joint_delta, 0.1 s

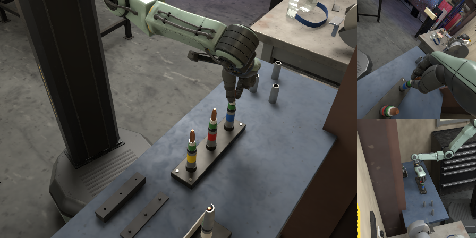R joints -10 33 62 36 -106 -103, 590 196 153, 0 -1 -100, -49 87 -1, 0, tips 20 47 148, 30 64 149, 8 69 150, -13 49 73. Torso joints 844. Base. Camera 1077 -351 767, -57 43 -70, 60 80 0

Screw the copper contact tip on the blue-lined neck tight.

R518425625518578685499t500511496i499495498m500493497r500501497
